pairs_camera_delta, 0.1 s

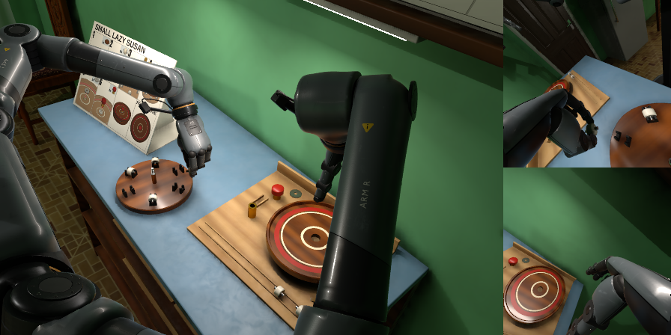R 158 22 659, -4 76 65, 80 -36 47, 96, tips 17 -13 122, 29 106 123, 6 107 125, -18 107 121. L -153 3 1022, -5 73 68, -54 -59 60, 7, tips 16 -28 123, 25 -60 125, 6 -45 64, -13 -42 56. Base. Camera 776, 4 -76 -65

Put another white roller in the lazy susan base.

R: position x=+0 y=+0 z=+0 | L: position x=-28 y=-26 z=+30 rotation rx=-0.5 ry=-6.7 rz=-5.7 grip=-7 thumb thumb_x=+3 thumb_y=-15 thumb_z=-4 index index_x=-1 index_y=+14 index_z=-5 middle middle_x=+0 middle_y=+0 middle_z=+0 ring ring_x=+0 ring_y=+0 ring_z=+0 | base forward=+0 left=+0 turn_left=+0.0
